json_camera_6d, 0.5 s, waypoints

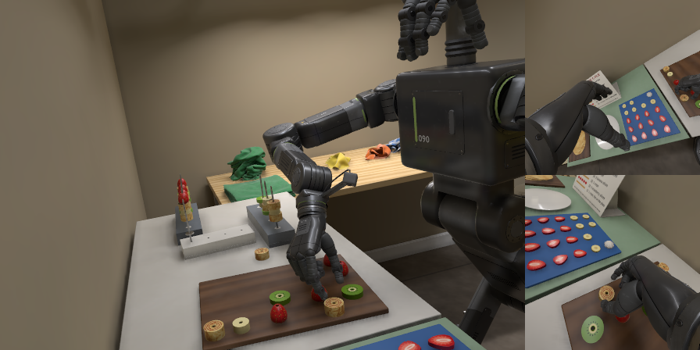R 131 211 816, 42 91 -2, -61 27 -74, 31, tips 15 15 124, 15 78 125, 6 44 75, -10 40 66, -21 39 60. L 229 -164 535, 13 96 23, 92 -21 33, 96, tips 15 12 123, 21 -106 124, 4 -106 125, -13 -107 122, -28 -104 102. Base. Camera 480, -13 -96 -23
{"right": {"position": [0.131, 0.211, 0.816], "rotation": [0.673, -0.319, -0.667, -0.612, 0.266, -0.745], "gripper": 0.031, "thumb": [0.015, 0.015, 0.124], "index": [0.015, 0.078, 0.125], "middle": [0.006, 0.044, 0.075], "ring": [-0.010, 0.040, 0.066], "little": [-0.021, 0.039, 0.060]}, "left": {"position": [0.229, -0.164, 0.535], "rotation": [-0.361, -0.171, 0.917, 0.923, -0.206, 0.326], "gripper": 0.096, "thumb": [0.015, 0.012, 0.123], "index": [0.021, -0.106, 0.124], "middle": [0.004, -0.106, 0.125], "ring": [-0.013, -0.107, 0.122], "little": [-0.028, -0.104, 0.102]}, "base": [0.000, 0.000, 0.000]}

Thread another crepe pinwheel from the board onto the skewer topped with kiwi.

{"right": {"position": [0.137, 0.246, 0.825], "rotation": [0.673, -0.319, -0.667, -0.612, 0.266, -0.745], "gripper": 0.030, "thumb": [0.015, 0.017, 0.124], "index": [0.015, 0.077, 0.125], "middle": [0.006, 0.044, 0.075], "ring": [-0.010, 0.040, 0.066], "little": [-0.021, 0.039, 0.060]}, "left": {"position": [0.229, -0.164, 0.534], "rotation": [-0.361, -0.170, 0.917, 0.923, -0.205, 0.326], "gripper": 0.096, "thumb": [0.015, 0.012, 0.123], "index": [0.021, -0.106, 0.124], "middle": [0.004, -0.106, 0.125], "ring": [-0.013, -0.107, 0.122], "little": [-0.028, -0.104, 0.102]}, "base": [0.000, 0.000, 0.000]}
